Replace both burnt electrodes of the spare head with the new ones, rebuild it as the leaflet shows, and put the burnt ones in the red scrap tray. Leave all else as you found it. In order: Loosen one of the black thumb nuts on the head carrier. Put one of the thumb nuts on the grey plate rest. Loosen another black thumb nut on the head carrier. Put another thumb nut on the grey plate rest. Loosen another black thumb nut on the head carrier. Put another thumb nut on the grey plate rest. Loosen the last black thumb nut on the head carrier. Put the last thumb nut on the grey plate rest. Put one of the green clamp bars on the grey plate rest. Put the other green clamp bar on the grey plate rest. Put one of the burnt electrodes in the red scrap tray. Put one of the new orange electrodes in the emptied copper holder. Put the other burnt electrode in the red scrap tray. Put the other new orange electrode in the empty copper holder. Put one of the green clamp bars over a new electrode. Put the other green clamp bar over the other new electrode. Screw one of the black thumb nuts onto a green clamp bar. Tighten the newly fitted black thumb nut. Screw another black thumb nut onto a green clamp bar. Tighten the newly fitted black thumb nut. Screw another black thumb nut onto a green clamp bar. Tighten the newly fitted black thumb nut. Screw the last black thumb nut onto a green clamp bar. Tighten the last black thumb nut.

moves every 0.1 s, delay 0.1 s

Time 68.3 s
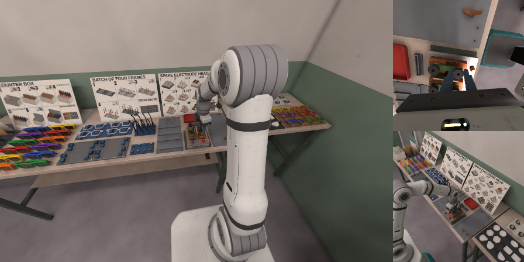C545 R510635386500600500547500412025e525525309

R500500500500444500500
R500500500500444500500
R500500500500448500514
R500500500500467500505
hold
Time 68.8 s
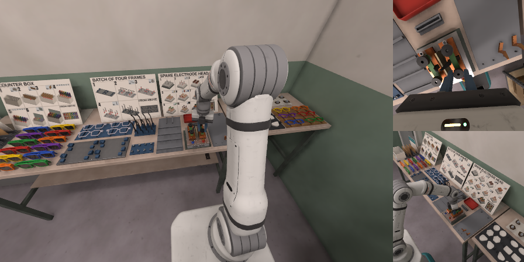C545 R511635385500600499599500488025e525525309

hold
hold
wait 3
R500500500500523500500
R500500500500545500500
R500500500500554500500
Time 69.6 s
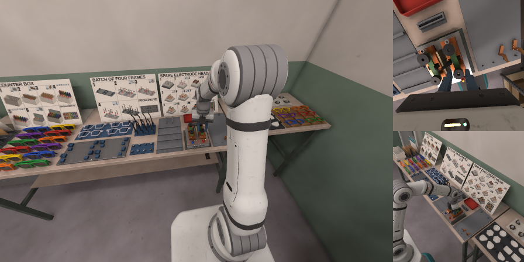C545 R511635385500600499599500489030e525525309

R500500500500555500500
R500500500500556500500
R500500500500556500500
R500500500500556500500
R500500499500556500500
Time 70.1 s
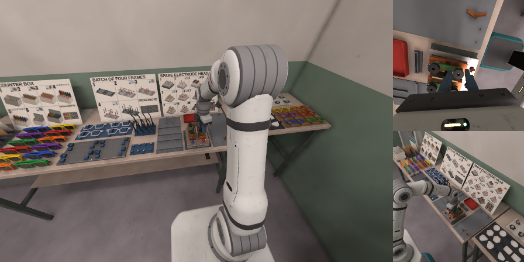C545 R510635386499600500544500410030e525525309

R500500499499555500500
R500499500499555500500
R500500501500556500500
R500500500500556500500
R500500499500555500500
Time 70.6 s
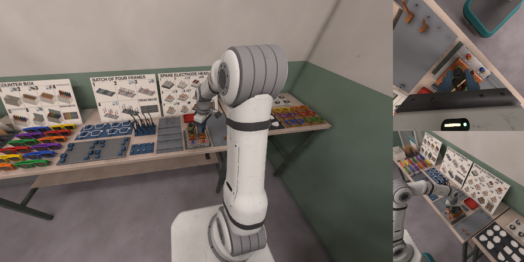C545 R511635386499600500437500422030e525525309

R500500500500555500500
R500500500500556500500
R500500500499556500500
R500500500499555500500
R500500500500555499500
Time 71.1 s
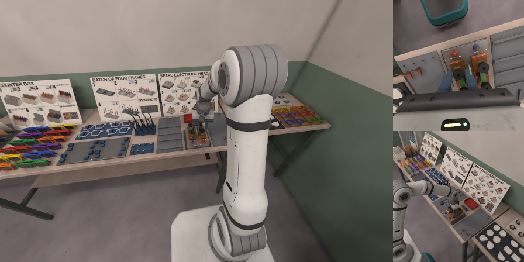C545 R511635386500600500401500514030e525525309

R501499500500556499500
R500499500500556500500
R500500500500555500500
R500500499500555500500
R500500500500556500500
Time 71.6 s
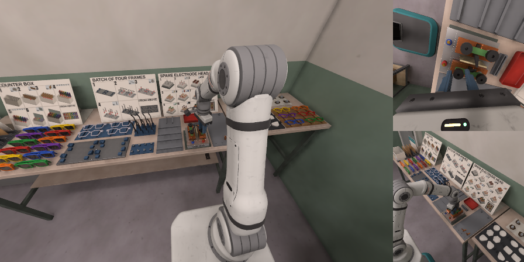C545 R512635386500600500451500587030e525525309

R500500500500556500500
R500500500500555500500
R500500500500555500500
R500500500500556499500
R500500500500552499490
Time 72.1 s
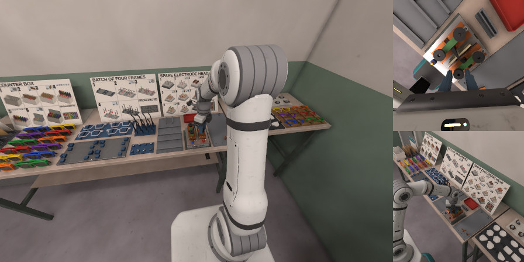C545 R511635385500600499558501581030e525525309

R500499500500533500500
hold
R500500500
hold
R500500500500500500500
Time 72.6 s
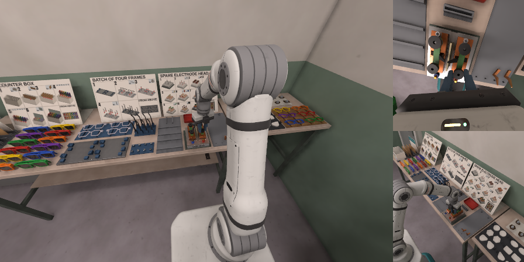C545 R511635385500600499590500544025e525525309

R500500500500496500500
R500500500500477500500
R500500500500457500500
R500500500500447500500
R500500500500445500500
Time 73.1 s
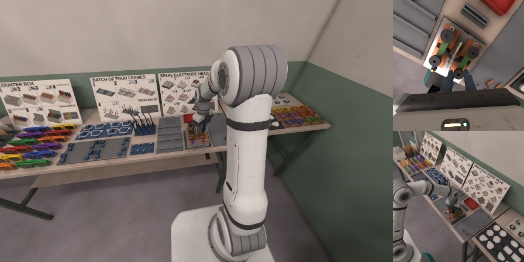C545 R511635385500600499564500577024e525525309

R500500500500444500500
R500500500500444501500
R500500500500444501500
R500500500500444500500
R500500500500445500500
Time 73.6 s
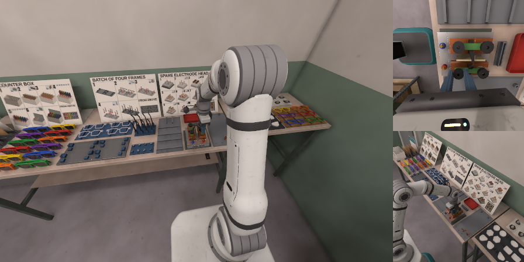C545 R512635386500600500477500597024e525525309

R500500500500445500500
R500500500500444500500
R500500499500444501500
R500500499500445501500
R500500499500445500500
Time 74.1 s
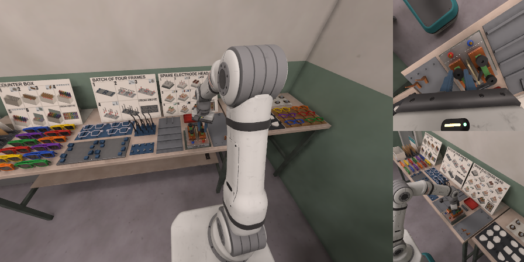C545 R512635386500600500402500521024e525525309

R500500499500444500500
R500500500500444500500
R500500499500444500500
R500500499500444500500
R500500499500445500500
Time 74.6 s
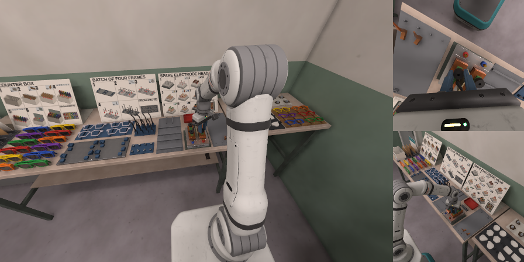C545 R511635386500600500432500427024e525525309

R500500499500445500500
R500500499500444500500
R500500499500444500500
R500500499500444500500
R500500499500445500500
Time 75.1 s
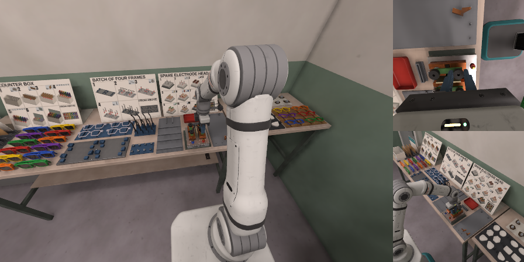C545 R511635386500600500518500402024e525525309

R500500499499445500500
R500500499499444500500
R500500500500444501500
R500500500500448501514
R500500500500467500506
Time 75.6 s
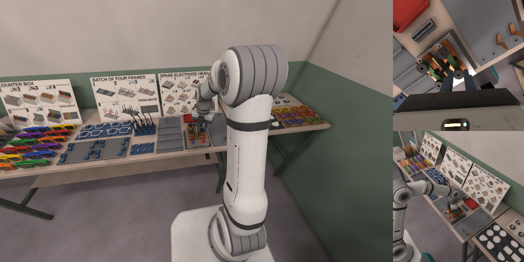C545 R511635385500600499596500473024e525525309

R500500500500488500500
hold
hold
hold
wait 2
R500500499500522500500
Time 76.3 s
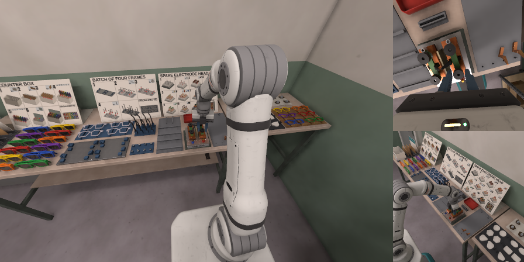C545 R511635385500600499600500492030e525525309

R499500499500545500500
R500500500500555500500
R500500500500555500500
R500500500500555500500
R500499500500555499500
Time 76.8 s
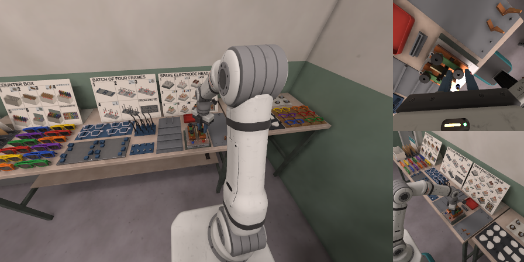C545 R510635385499600500569500428030e525525309

R500499500499555499500
R500500500500555500500
R500500500500555500500
R500500500500555500500
R500500500500555500500
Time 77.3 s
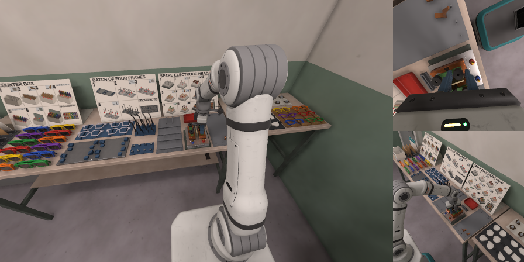C545 R511635386499600500475500403030e525525309

R500500500500555500500
R500500500500555500500
R500500500500555500500
R500500500500555500500
R500500499500555500500
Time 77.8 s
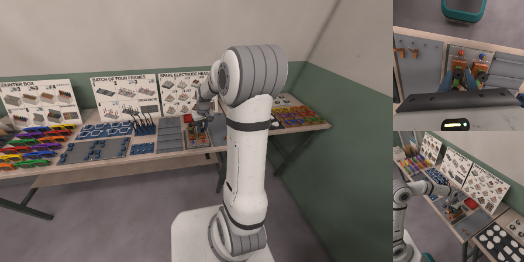C545 R511635386500600500404500470030e525525309

R500500500500555500500
R500500500500551500488
R500500500500532500500
hold
R500500500500502500500
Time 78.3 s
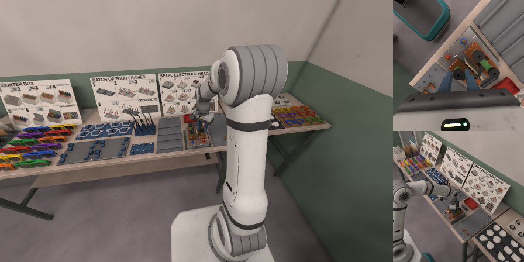C545 R512635386500600500416500555029e525525309

hold
hold
R500500500500496500492
R500500500500477500500
R500500500500457500500
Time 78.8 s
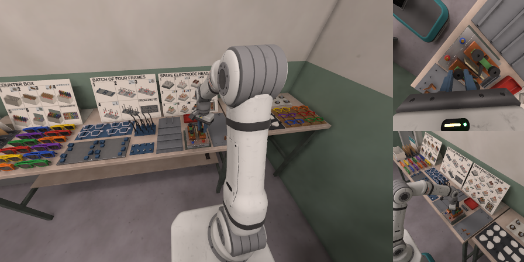C545 R512635386500600500416500555025e525525309

R500499500500447500500
R500499500500445500500
R500499500500445500500
R500499500500445500500
R500499500500445500500
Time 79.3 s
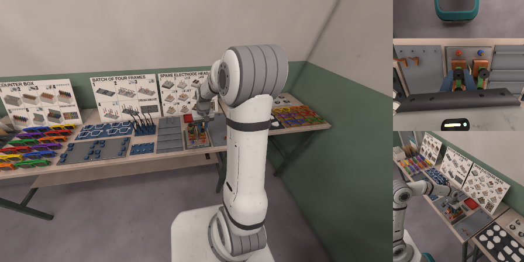C545 R511635386500600500406500467025e525525309

R500499500500445500500
R500499500500445500500
R499499500500445500500
R499499500500445500500
R499499499500445500500
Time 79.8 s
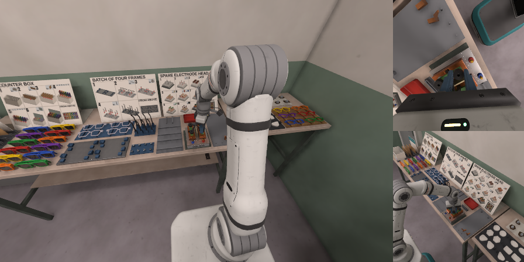C545 R511635386500600500478500402025e525525309

R499499499499445500500
R499498499499445500500
R500497499500445500500
R500497499500445501500
R500498500500445501500
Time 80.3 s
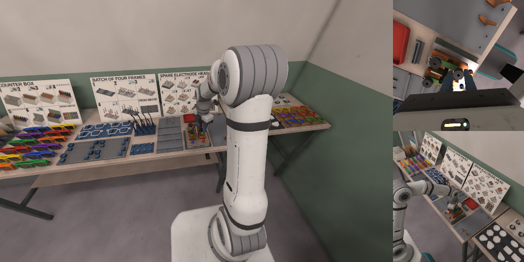C545 R510634385500600499572500430025e525525308

R500498500500449500500
R500498500500467500500
hold
hold
R500500500500500500500
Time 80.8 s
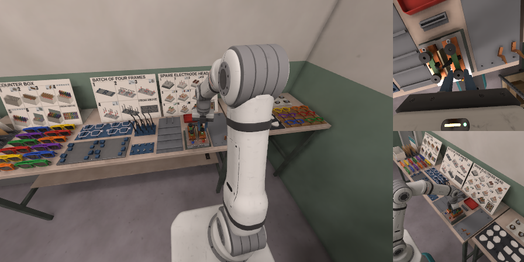C545 R511634385500600499600500493025e525525308

R500499500
R500496500
R499491499500503500500
R494487498500515500500
R488485497500528500500
R478488496500540500500
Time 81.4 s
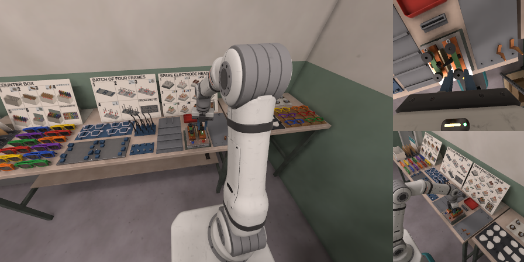C545 R510630385500600499599500484025e525524307

R469491495500547500500
R463495493500550500500
R460498493500551500500
R461502493499551500500
R463505493499551500500
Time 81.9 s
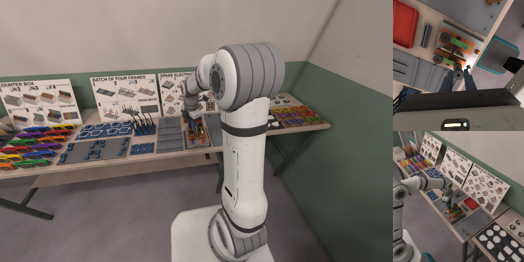C545 R493626383500600500553500415025e520524305

R468510494500551500500
R474515495500551500500
R480522497500551501500
R484526497500551501500
R488530497500551500500
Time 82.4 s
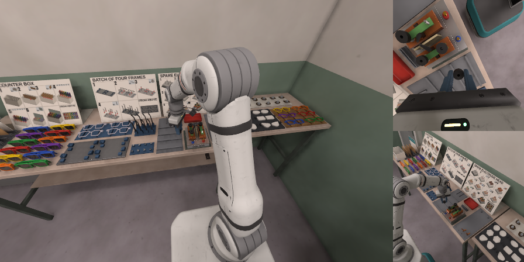C545 R477633380500600500463499407025e513526308

R491532498500550500500
R495531499500543500500
R498525500500533500500
R500519500500518500500
R501514499500506500500
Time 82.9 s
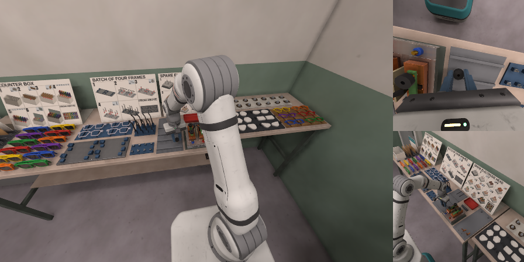C545 R474649380500600500407500463025e508531315

R501507500
hold
R500500500
hold
R500500500500500500514
R500499500500500500509
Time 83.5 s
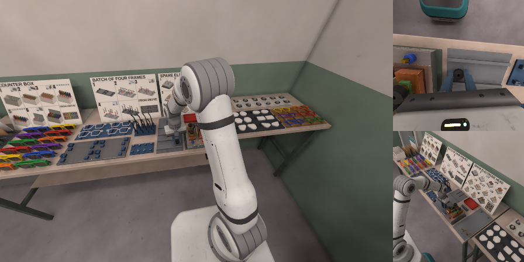C545 R474653380500600500405500468025e507533317

hold
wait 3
R500500500
hold
hold
R500492500
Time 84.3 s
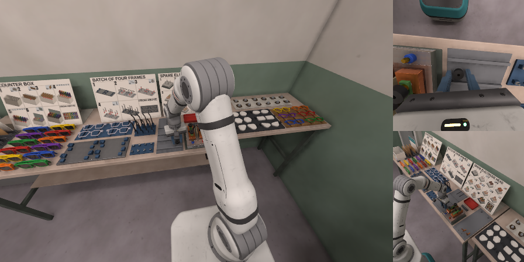C545 R474653380500600500405500468034e507533317

R500484500500503500500
R501477499500515500500
R502473500500530500500
R504469502500543500500
R507467505500551500500
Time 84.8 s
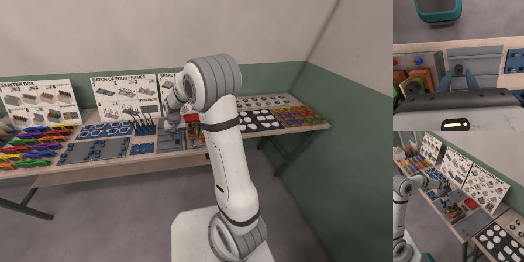C545 R474645380500600500401500483034e509530313

R511470507500554500500
R514474509500555499500
R519479512500555499500
R524484515500555500500
R529490518500555500500
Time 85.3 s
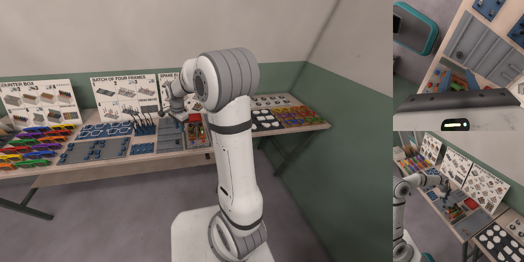C545 R481629383501600500437500577034e515526308

R533495520500555500500
R535499522500555500500
R536501523500555500500
R533504522500555499500
R530508519500554499500
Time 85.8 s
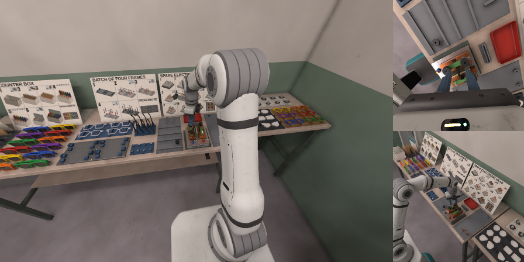C545 R499626394500600499533501594034e521527313

R523512514500549500500
R515516509500540500500
R507517504500523499500
R502515501500508499479
R500509499
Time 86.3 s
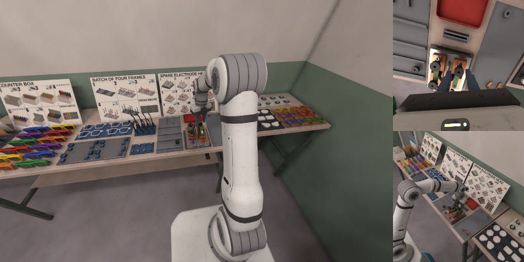C545 R509632400500600499589501546034e523531320

R500503499501500500500
hold
hold
hold
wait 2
R500499500500477500500
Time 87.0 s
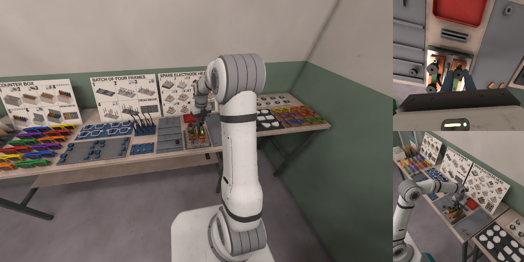C545 R509635400500600499590500543024e523531320

R500499500500454500500
R500499500500445500500
R500499499500445500500
R500499499500445500500
R500499499500444500500
